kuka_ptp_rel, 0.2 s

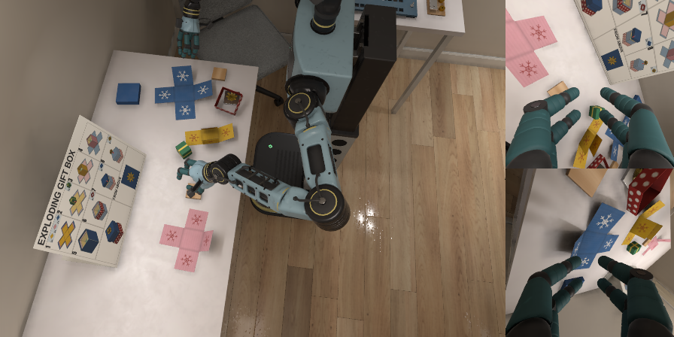R joints 38 47 -45 91 90 -68 -96, 510 -149 926, 10 63 -77, -54 68 50, 22, tips 19 -19 131, 19 19 131, -19 19 131, -19 -19 131. L joints 65 112 -89 139 56 -34 -165, 396 372 982, 61 -9 -79, 68 -45 58, 28, tips 19 22 131, 19 -22 131, -19 -21 131, -19 22 131. Torso joints 754. Base. Camera 165 760 2118, 3 -37 -93, -99 -13 2

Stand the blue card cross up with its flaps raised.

R: PTP_REL {A1 -1.06, A2 -1.19, A3 0.35, A4 -3.06, A5 0.79, A6 1.42, A7 3.24}
R: GRIP(22.2)
L: GRIP(27.9)
